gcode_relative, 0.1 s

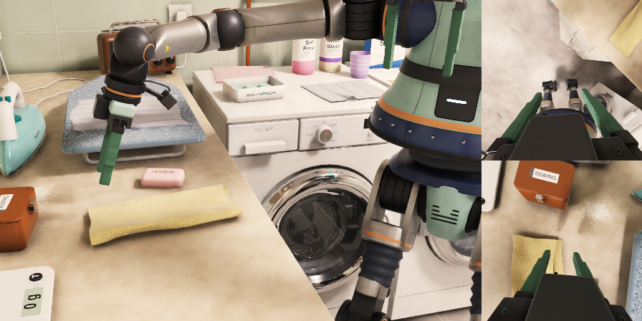R 565 -508 72, 23 -19 -95, -67 -74 -2, 45. L 346 -38 281, 0 0 -100, 0 -100 0, 80. Camera 1206 145 472, -80 -46 -39, -50 86 1

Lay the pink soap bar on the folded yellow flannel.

T1 G91 G1 X-15.9 Y3.4 Z5.3 A1.8 B1.5 C-2.3 S66.9
